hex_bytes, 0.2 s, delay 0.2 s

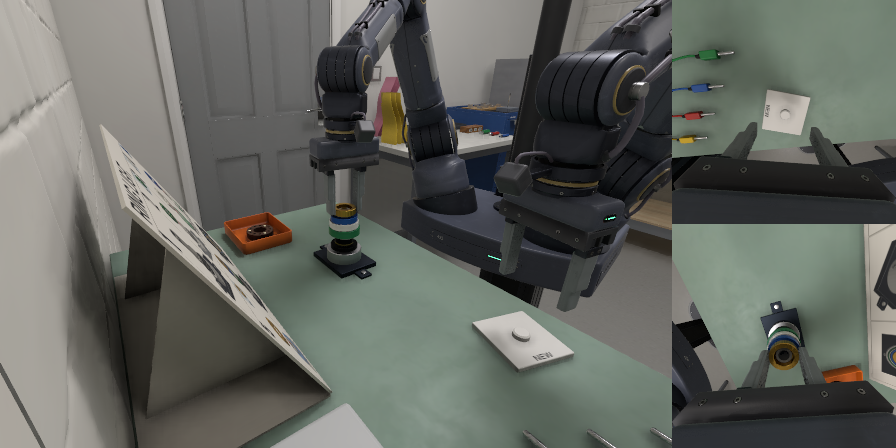R 14 226 588, 0 100 0, -92 0 -40, 41. L 249 243 366, 0 100 0, -38 0 92, 75. Base. Camera 1223, 0 41 91, 100 0 0

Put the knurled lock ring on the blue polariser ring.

80080080080080081DB7A80080080080080080051B800800800
